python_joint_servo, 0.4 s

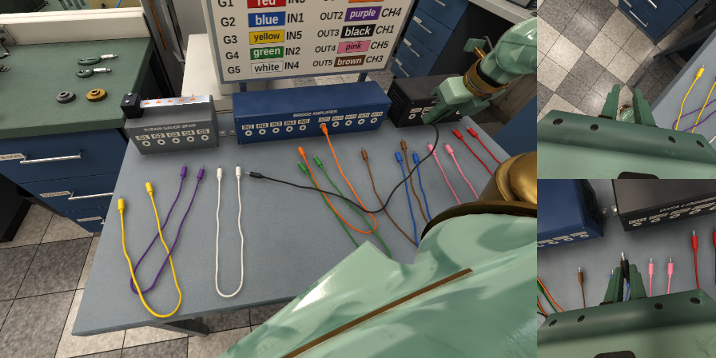R joints 83 120 -86 110 108 -70 36, 288 -632 110, 31 -14 -94, -41 -91 0, 12. L joints 75 69 -59 124 109 -111 88, 465 316 152, 34 0 -94, 1 -100 0, 23. Torso joints 306. Base. Head -35 53. Camera 139 -42 473, 49 -34 -80, -57 -82 0
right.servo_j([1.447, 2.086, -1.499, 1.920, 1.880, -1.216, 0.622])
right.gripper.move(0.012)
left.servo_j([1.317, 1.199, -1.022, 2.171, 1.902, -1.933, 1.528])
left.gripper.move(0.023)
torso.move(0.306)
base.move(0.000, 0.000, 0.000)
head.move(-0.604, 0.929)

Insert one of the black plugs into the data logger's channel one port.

right.servo_j([1.498, 1.992, -1.668, 1.727, 1.823, -1.073, 0.501])
right.gripper.move(0.000)
left.servo_j([1.319, 1.199, -1.022, 2.171, 1.903, -1.935, 1.530])
